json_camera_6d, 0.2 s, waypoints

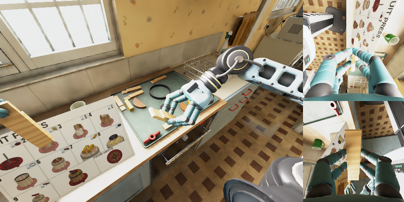R 62 50 378, -66 68 31, 35 65 -67, 25, tips 19 -20 130, 19 21 131, -19 21 131, -19 -21 131. L -286 24 208, 18 63 75, -63 -52 59, 0, tips 19 2 130, 19 -7 131, -19 -10 131, -19 10 131. Base. Head -21 44. Camera 1496, 0 -72 -69
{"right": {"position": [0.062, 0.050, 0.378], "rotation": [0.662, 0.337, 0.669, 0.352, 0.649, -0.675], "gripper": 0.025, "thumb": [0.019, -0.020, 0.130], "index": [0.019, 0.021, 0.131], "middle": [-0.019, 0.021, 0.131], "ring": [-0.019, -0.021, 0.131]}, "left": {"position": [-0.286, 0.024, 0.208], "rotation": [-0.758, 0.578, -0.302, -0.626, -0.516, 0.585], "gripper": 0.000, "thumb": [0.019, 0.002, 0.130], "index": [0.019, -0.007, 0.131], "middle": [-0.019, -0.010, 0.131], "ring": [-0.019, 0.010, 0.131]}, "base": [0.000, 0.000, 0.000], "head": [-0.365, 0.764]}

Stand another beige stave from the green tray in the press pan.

{"right": {"position": [0.061, 0.050, 0.378], "rotation": [0.663, 0.337, 0.669, 0.351, 0.649, -0.675], "gripper": 0.010, "thumb": [0.019, 0.003, 0.119], "index": [0.019, -0.015, 0.110], "middle": [-0.019, -0.016, 0.110], "ring": [-0.019, 0.016, 0.111]}, "left": {"position": [-0.287, 0.024, 0.208], "rotation": [-0.758, 0.578, -0.301, -0.626, -0.516, 0.585], "gripper": 0.000, "thumb": [0.018, -0.020, 0.115], "index": [0.019, 0.026, 0.106], "middle": [-0.019, 0.025, 0.106], "ring": [-0.019, -0.025, 0.106]}, "base": [-0.010, 0.052, 0.004], "head": [-0.365, 0.764]}
